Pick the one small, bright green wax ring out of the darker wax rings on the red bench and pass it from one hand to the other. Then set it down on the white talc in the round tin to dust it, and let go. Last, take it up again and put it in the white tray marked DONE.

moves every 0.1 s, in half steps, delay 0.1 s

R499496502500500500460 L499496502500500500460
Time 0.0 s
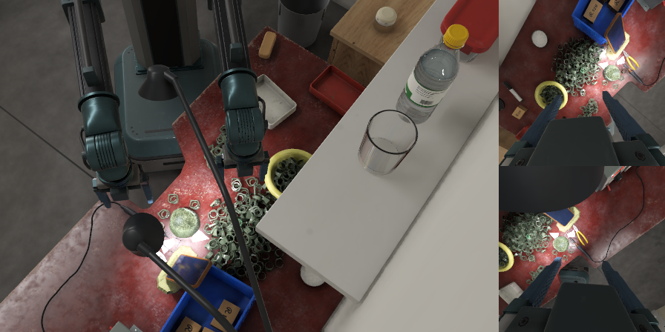C565 R440782361500600500401500485080e433719385 L501782376500600500401500486080e498719400

R496496502496502499460 L510496498494498500460
R490494502487504497460 L525494492487496500460
R480492504478506495500 L540492487479494500500
R472488505468508494500 L552488479470494501460
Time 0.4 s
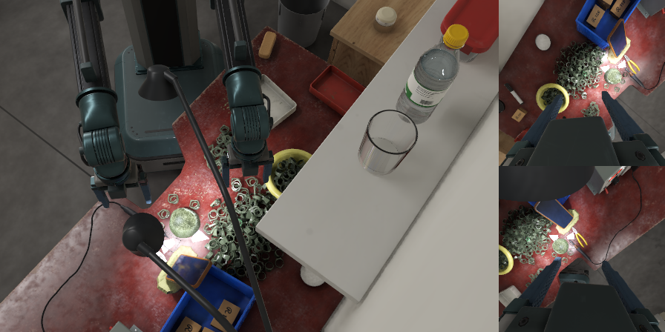C565 R438782361502600492401501488071e430719390 L506782374500600492401499483063e502719403

R465482504466510494460 L556482477463492503469
R464478506463510494473 L550476479461492509500
R461472506463510497500 L537472484463492513500
R461468509462510499500 L529468488466492515500
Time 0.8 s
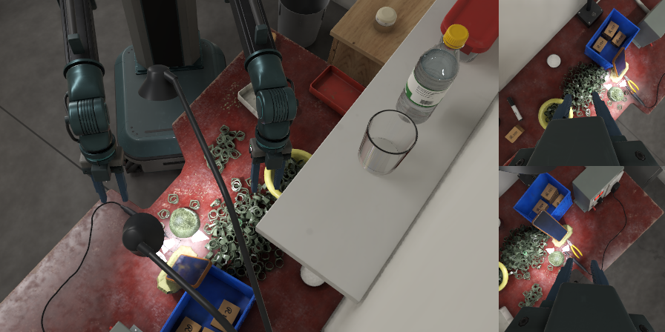C565 R431779362504594466400502495030e422719407 L516779369495594466403488479032e513719414

R460462510463510500500 L518462492467494519500
R457458513465510501500 L511458496469496524500
R456456517465510504500 L505456504469496526500
R456454520465510504500 L499452510472496529500
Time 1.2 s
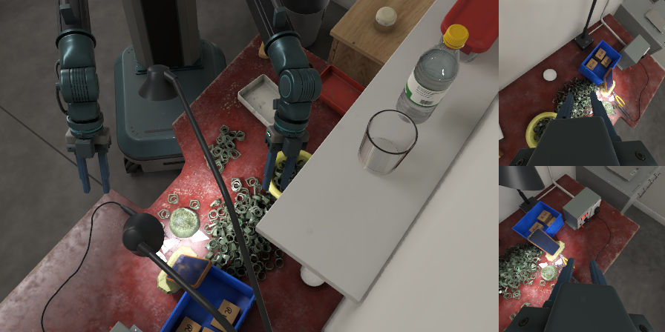C565 R421770365499580440400500502030e417719424 L519770368481580444408464481032e522719425

R456450523466508505500 L494450516475498532500
R458448524468508507500 L489448522478500531500
R462450525471508506500 L485450524482502530500
R467454527475506505500 L486454525485502527500
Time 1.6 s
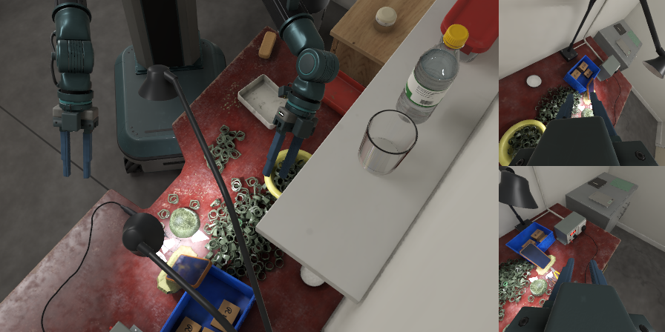C565 R413761369492567426400497508030e413719440 L517761372466567434418445487032e529719436

R473462522480506504500 L486460522489502522500
R480470517486504504500 L489470519493502518500
R488480511490502502500 L492480512497502510500
hold
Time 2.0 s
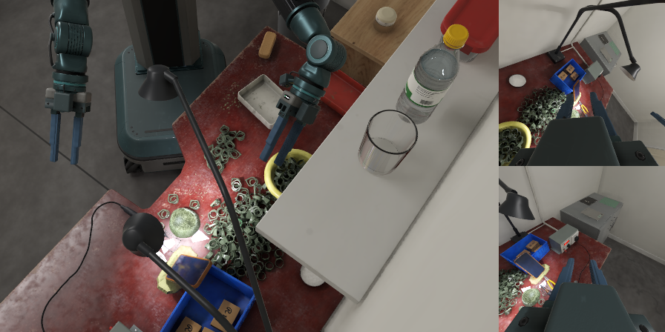C565 R409756372489558419401496511030e411719447 L515756375457558431425434491032e531719441

hold
L499496502500500500500
R500496503
hold
R500502503 L500500503
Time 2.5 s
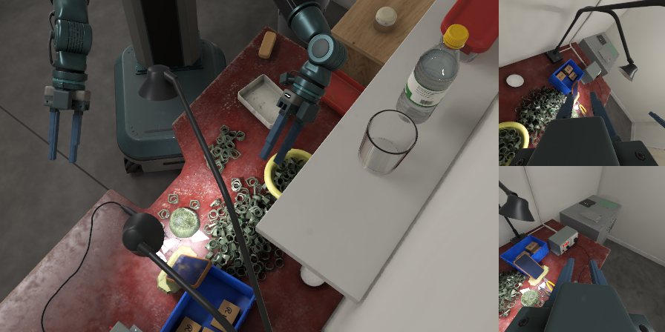C565 R409755372489557419401496511030e411719448 L515756375457557430426434492032e532719441

R499510502e501512498 L500508503e501512498
R499520502e501522498 L500518503e501522498
R499528502e501532498 L499528502e501532498
R499536502e501538498 L499536502e501538498
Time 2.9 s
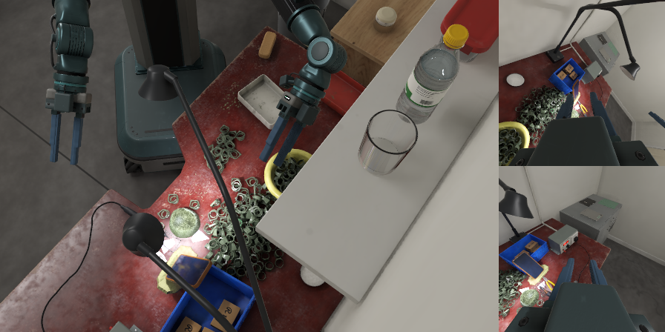C565 R409760372489557419401496511030e411723448 L515760375457557430426434492032e532723441

R499544502e501542498 L499544502e500542497
R499552502e501546496 L499550502e498546496
R500554503e501546496 L499554502e500546494
R500552503e501546496 L499552502e500546497
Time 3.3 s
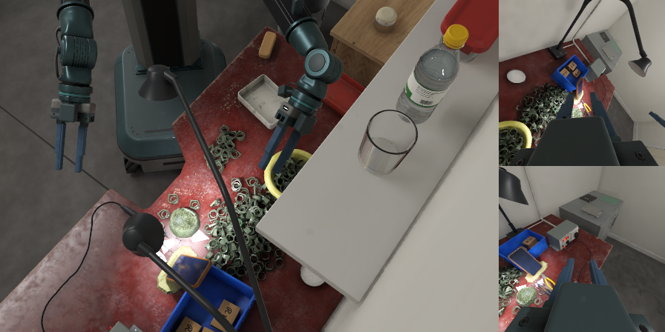C565 R409770372489559420401496511030e411733447 L515770375457558431425434491032e531733441

R500550503e500544497 L499550504e500544497
R499548502e501546498 L499548504e501546498
R499550502e500544497 L499548502e501544498
R499550502e500546497 L500548500e501546496
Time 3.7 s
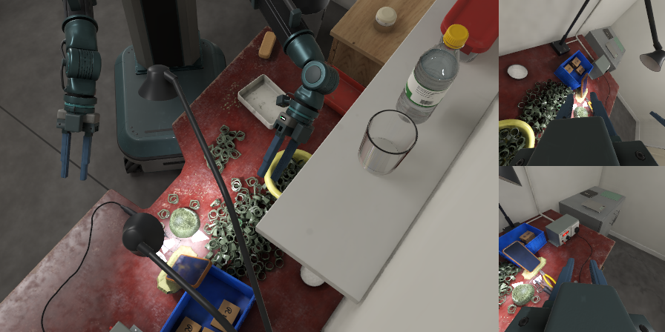C565 R409780372489559420401496511030e411743447 L515780375457559431425435491032e531743441

R499548502e501546498 L499548502e501546498
R497548503e501546498 L500548503e501546498
R497548503e501544498 L500548503e501544498
R499550502e501546498 L499548502e501546498
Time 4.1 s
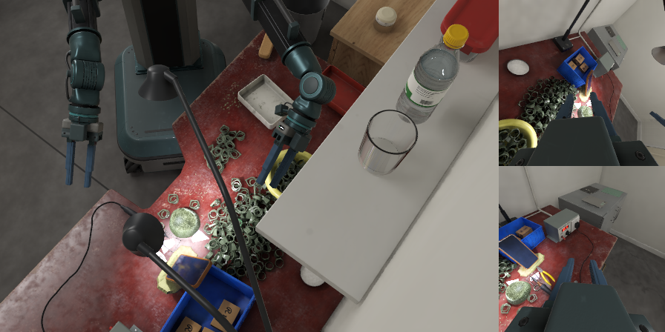C565 R409790372489559420401496511030e411753447 L515790375457559431425435491032e531753441

R500550503e503546497 L499548502e500546497
R500548503e501544498 L499548502e500544497
R499548502e501546498 L499548502e501546498
R499548502e501544498 L499546502e501544498
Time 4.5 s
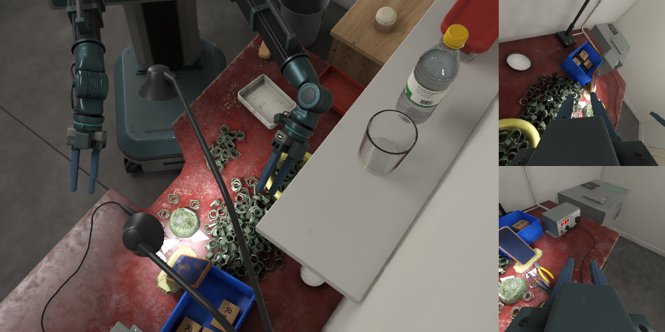C565 R409800372489559420401496511030e411763447 L515800375457559431425435491032e531763441

R499550502e501544498 L499548502e501544498
R499546502e501544498 L500546503e501544498
R499546502e501546498 L500548503e501546498
R500546503e501546498 L500546503e501546498
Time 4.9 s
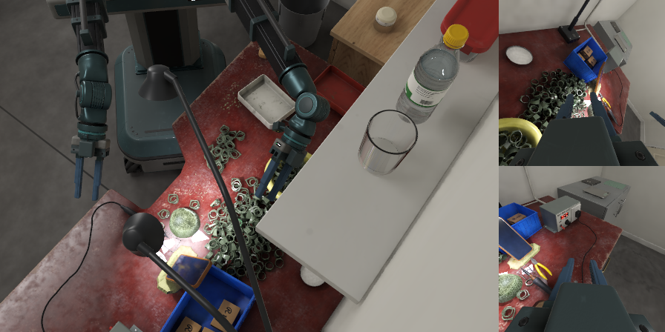C565 R409810372489559420401496511030e411773447 L515810375457559431425435491032e531773441

R500548503e501546498 L499546502e501546498
R500548500e503544497 L499548502e500544497
R499550502e501544496 L499548502e500544497
R499546502e501544498 L499546502e501544498
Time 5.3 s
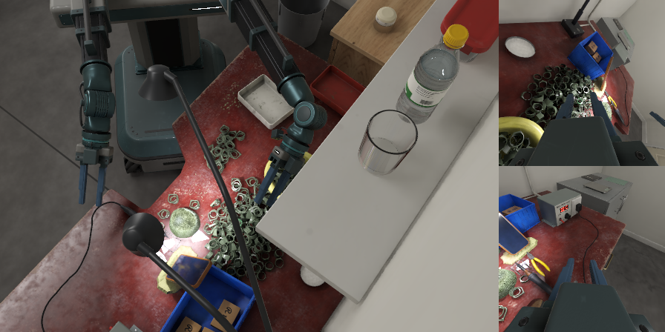C565 R409820372489559420401496511030e411783447 L515820375457559431425435491032e531783441

R499538502e500546503 L499538502e503546500
R499530502e502540504 L500530503e503540503
R500520503e502526501 L500518503e503526500
R500508503e503510500 L499506502e501510498
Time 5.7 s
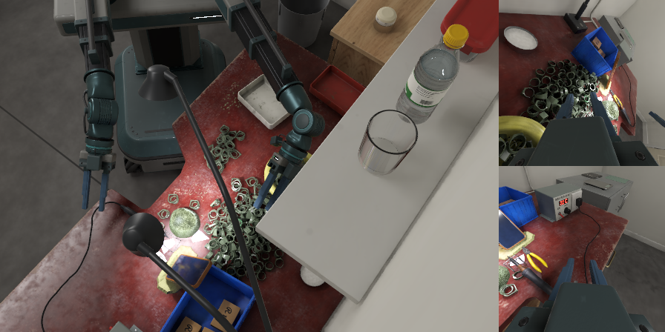C565 R409827372489557419401496511030e411791448 L515828375457557430426434492032e532791441

hold
hold
R521498494502498501500 L507492501499500504500
R546498487500496503500 L517486499499500510500
R575498480502494504500 L528480498498500517500
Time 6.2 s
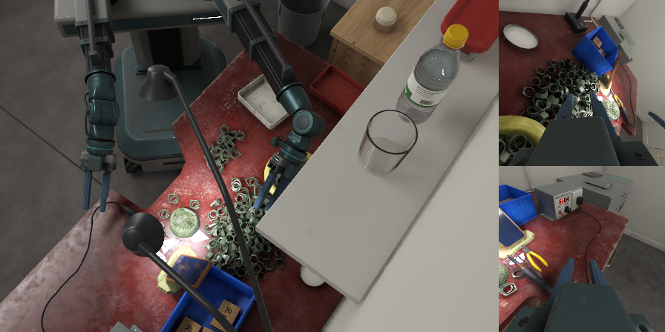C565 R412828372489558419401495510030e414792446 L516827375456556430427432492032e534792441

R593500477502494504500 L533474499497500521500
R603500478502494507500 L536470502499502523500
R607498484502492507500 L536470504499502523500
R608498488502492504500 L536470507500502521500
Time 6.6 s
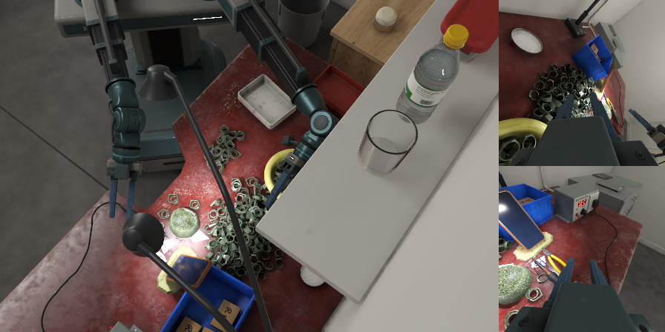C565 R432828367490558419401491506030e431792440 L523822375447548430438422493032e545792440

R607498492502492504500 L533470510502502523500
R607498495502492504500 L535470512502502523500
R608498500502492504500 L534468513502502523500
R607500505502492504500 L537468516502502523500
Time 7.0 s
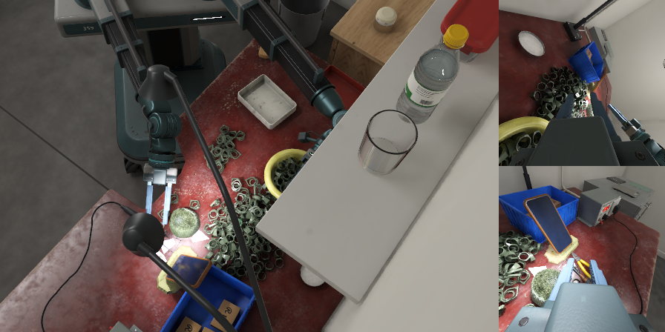C565 R455829365493558419401487500030e450792437 L531817377439540432452413492032e557792440

R604498508502492504500 L535470517503504521500
R594498510502492504500 L531474516503504518500
R579498510502494504500 L525476514503502515500
R557498510 L518480513502502513500
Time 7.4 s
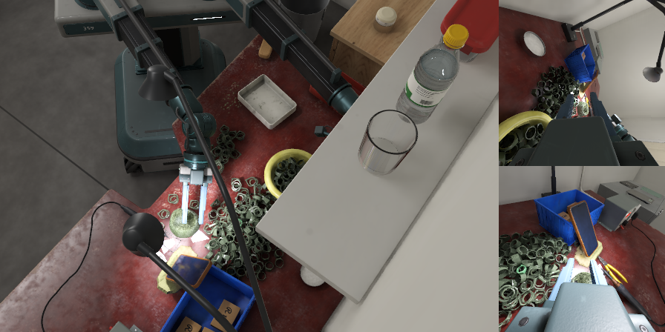C565 R476829366495559420401484495030e467792437 L538812380432532434465407491032e566792441

R540496508502498501500 L512486510502502507500
R522496505 L506490505500502503500
R506496502500498500500
hold
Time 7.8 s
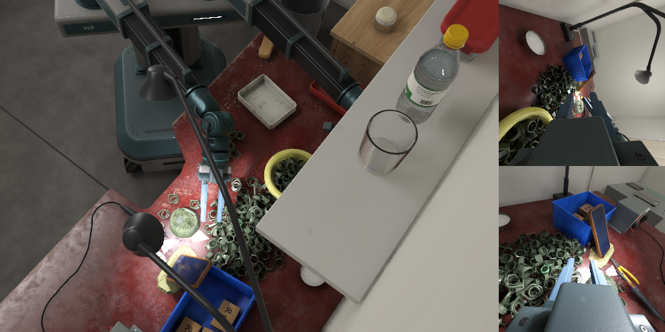C565 R484829367495560420402482493030e472791437 L541810381430529435469405491032e569791441

L497496503
hold
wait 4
R496496502
hold
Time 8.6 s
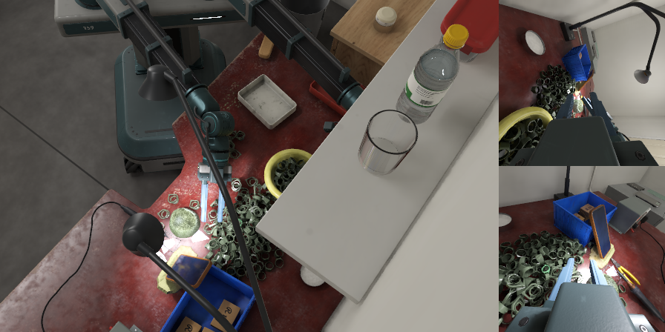C565 R484829367495560420402483493030e471791437 L541810381430529435469405491032e569791441

hold
hold
R510500503501500498500
R527504505503500500500
R547510506507502501500
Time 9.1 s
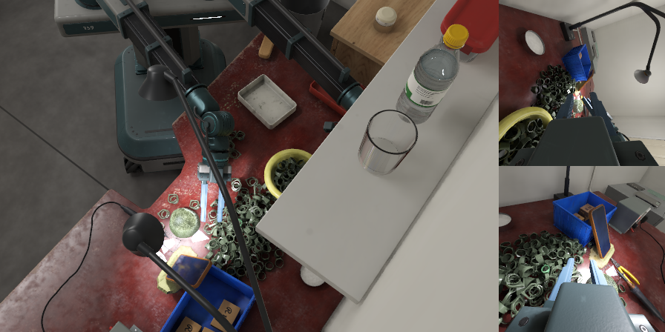C565 R485830368496560420402483493030e473791437 L540810381430529435469405491032e569791441

R557512507509502502500
R554512507508500499500
R547510509507500498500 L499496502
R535506509506500500500
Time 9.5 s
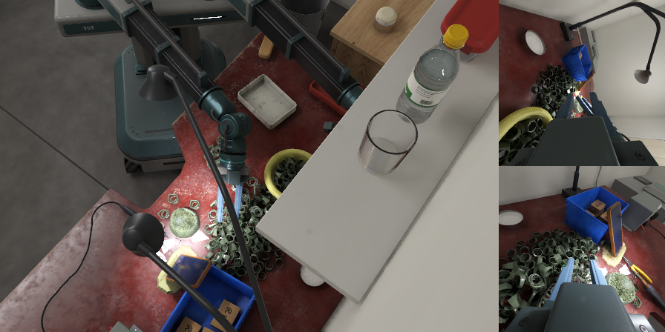C565 R497833369495565424402483492030e484791435 L541810381430529435469405491032e569791441

R523504507
R512500505502500501500
hold
hold
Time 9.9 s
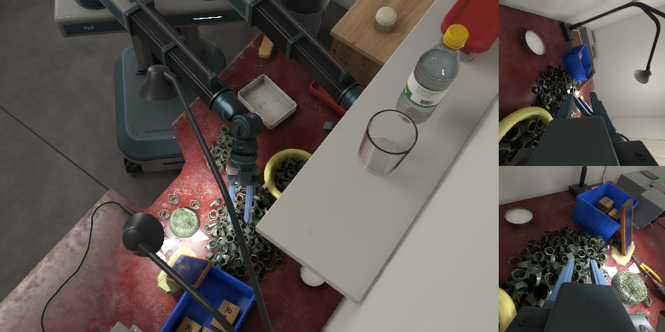C565 R501834370494567426402482492030e488791435 L541810381430529435469405491032e569791441

hold
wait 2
R500498497500500500493
R500502494503498500500
R500512494508498499500
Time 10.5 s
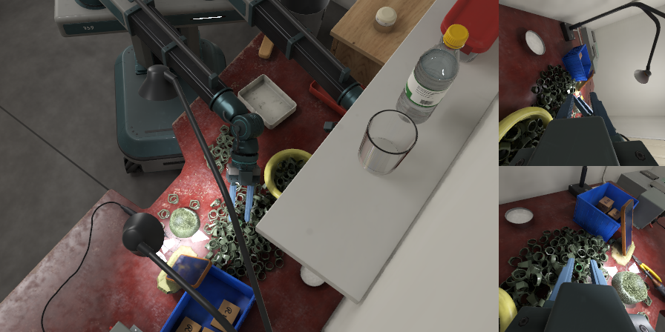C565 R502834369494567426402482492030e488791434 L541810381430529435469405491032e569791441

R498518499514500499500
R499518502514500499500
R499514502511500499500
R499510502508500499500
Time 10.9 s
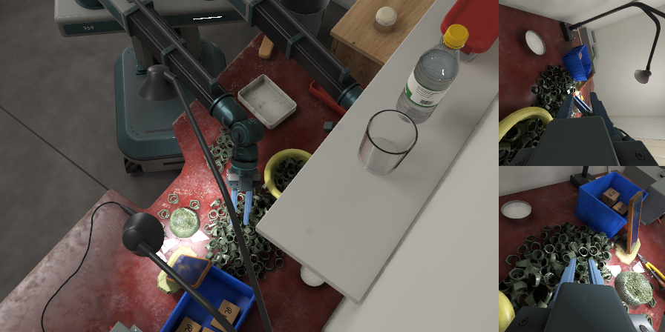C565 R502838369495573432402484490023e488791430 L541810381430529435469405491032e569791441

R499506502507500498500
R497502500
hold
hold
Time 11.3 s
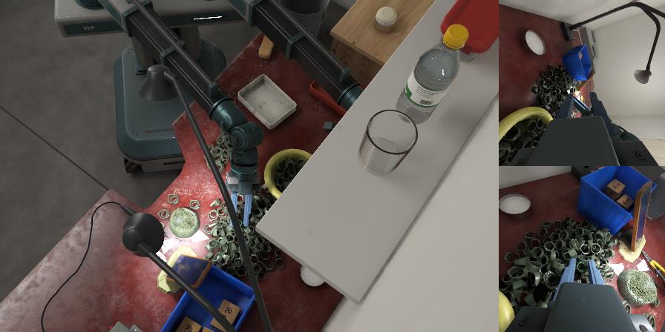C565 R502840369495576435402485489023e488791428 L541810381430529435469405491032e569791441

hold
hold
hold
R499496504
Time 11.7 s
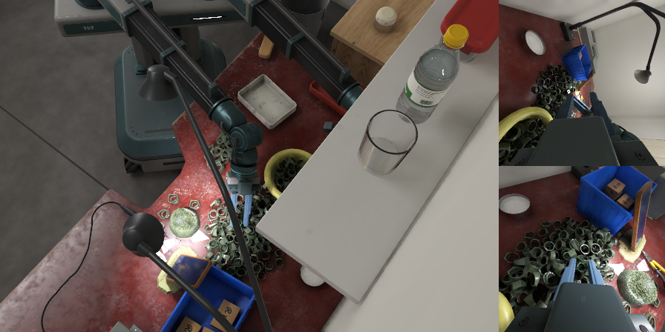C565 R502840369495576435402485489023e488791428 L541810381430529435469405491032e569791441

R499496507
hold
hold
hold
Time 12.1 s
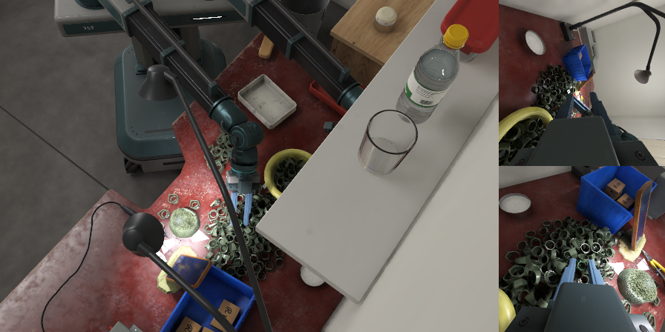C565 R502840369495576435402485489023e488791429 L541810381430529435469405491032e569791441

hold
R499496502500500500497
R499496502500500500496
R499496502500500500508
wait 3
R497496500500500500497
hold
hold
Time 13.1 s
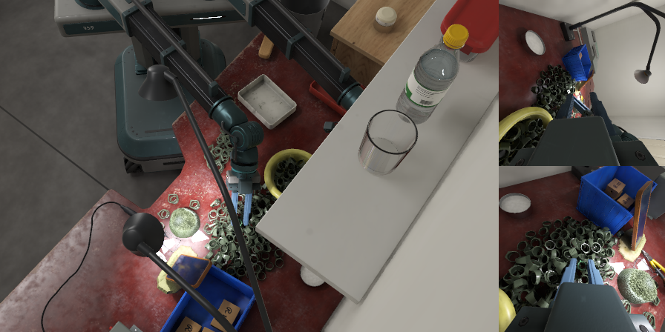C565 R502840369495576435402485489021e488791429 L541810381430529435469405491032e569791441

R499496502500500500508
R499496502500500500497
hold
hold
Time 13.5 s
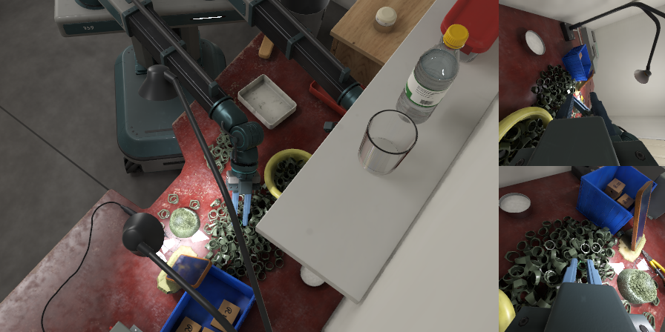C565 R502840369495576436402484489019e488791429 L541810381430529435469405491032e569791441

hold
hold
hold
hold
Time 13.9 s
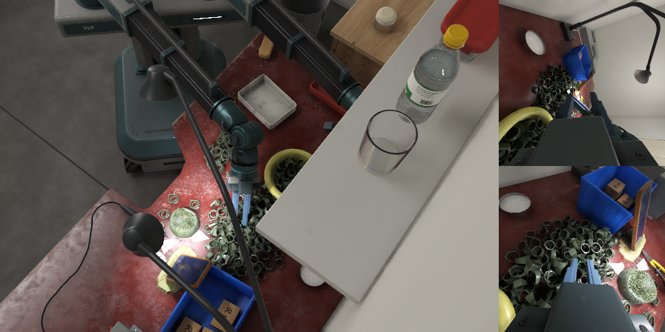C565 R502840369495576436402484489016e488791429 L541810381430529435469405491032e569791441

hold
hold
R497484500491500498500 L494492516496498499500
R497472500481500497500 L490486533491498498500
R498458506474502491500 L484480552485498495500
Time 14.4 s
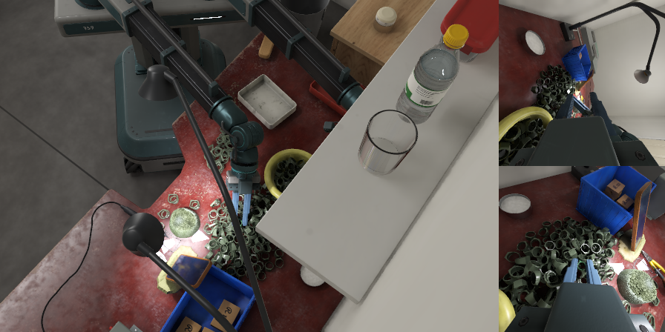C565 R502838369496574433402485490016e487792431 L540810383430528434469405492032e568792445

R498450509471502485500 L480478560481498494500
R497450516473502477500 L480478557484498494500
R499454520478502468500 L483480551485498495500
R500462521483502464500 L485482542488498495500
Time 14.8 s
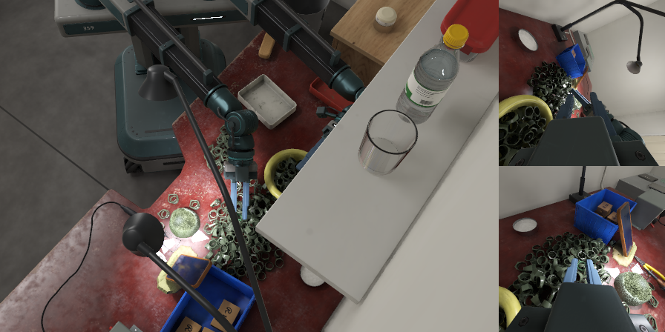C565 R501829371503560420400496493016e482792441 L537806395432523430466406503032e563792459

R500468524487500463500 L486484535490498497500
R502472528494498461500 L488486529490498497500
R502476531497498461500 L488488526493498496500
R503480534501496462500 L488490524493498496500
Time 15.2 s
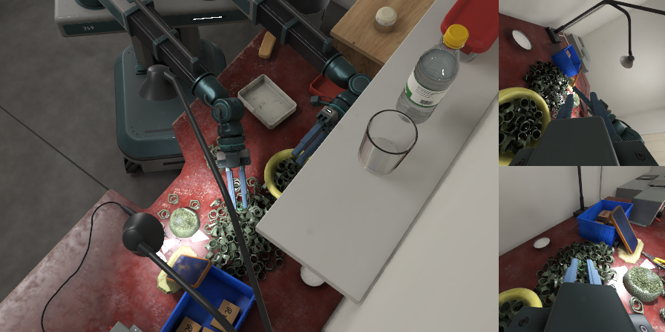C565 R502824376518551416403523493016e473792449 L534804402434519427463408510032e559792466

R501482535504496461500 L489490522493498496500
R503484537507496461500 L489490522494500498500
R506484536509496462500 L490490521494500498500
R506486536511494462500 L489492519494498498500
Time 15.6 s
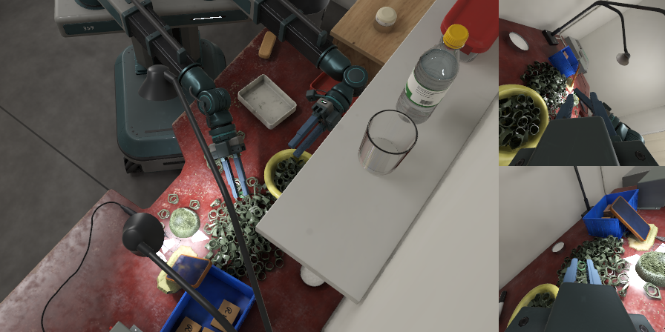C565 R503821384534546418414550492016e465792455 L532803406435517426461409513032e556792471

R506486536513494464500 L489492519494498498500
R507488535514494465500 L489492519494500498500
R510490535517494465500 L491492519494500498500
R509492532520492467500 L490492518496498499500
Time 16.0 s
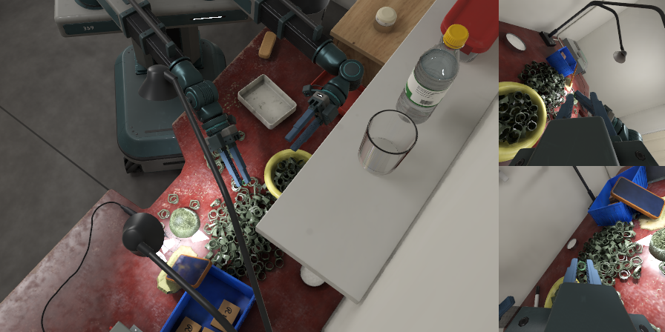C565 R505819392551543425432574496016e458792458 L531801410436515425459410517032e554792476

R509492532522492469500 L490492518496498499500
R509494532523492470500 L490492515495498496500
R511494530525492471500 L491492516495498496500
R509496526526490473500 L490492515497500497500
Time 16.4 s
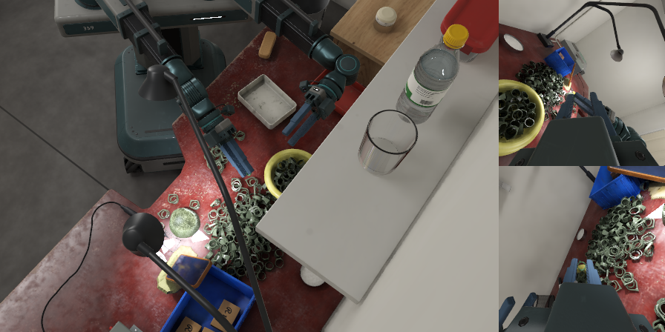C565 R507818397562542434448585505016e453792459 L529801413437514423457412519032e551792480

R509498526529490475500 L490492515497500497500
R509498523531490476500 L491494513497498497500
R507500522532490478500 L491494513497498497500
R506502518533490481500 L491494513497500497500
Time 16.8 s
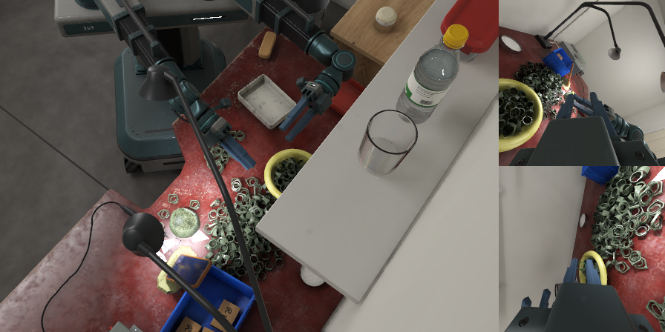C565 R510818402574542448463591521016e449792455 L527800416438513422456413521032e549792483

R504502514533490483500 L491494513497500497500
R504502514534490485500 L491494511497498497500
R503500515536492486500 L491494511497498497500
R501496514536492486500 L491494511497500497500
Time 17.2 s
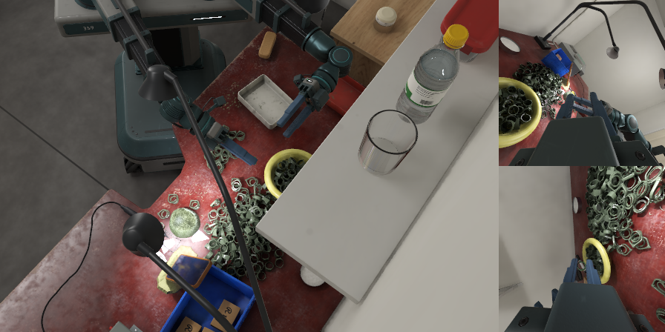C565 R511819405582544464472587541016e446792449 L526799418439512421454414523032e547792485

R503492515536492486500 L491494511
R501488517536492486500 L491496508498500499500
R503484518536492486500 L491496508
R504480520534492485500 L492496506498500499500
